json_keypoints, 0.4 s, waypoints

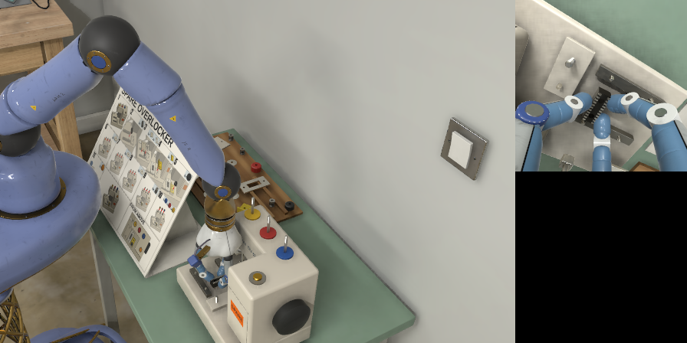R 287 -355 77, -4 -1 -100, 23 97 -2, 16, tips 0 -19 147, 13 8 146, -11 8 146. Base. Camera -289 -1026 1037, 57 56 -61, 72 -69 4
{"arm": {"points": [292.4, -353.7, 196.7, 283.1, -372.5, 77.2, 291.1, -337.8, 76.4], "thumb": [0.0, -19.0, 146.7], "index": [12.9, 7.8, 146.2], "middle": [-11.1, 7.5, 146.4]}, "base": [0.0, 0.0, 0.000]}

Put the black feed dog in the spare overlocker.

{"arm": {"points": [292.6, -353.9, 194.9, 284.8, -365.3, 75.2, 289.5, -345.0, 74.8], "thumb": [0.0, -14.9, 145.0], "index": [12.6, 5.4, 145.5], "middle": [-10.6, 4.8, 145.7]}}
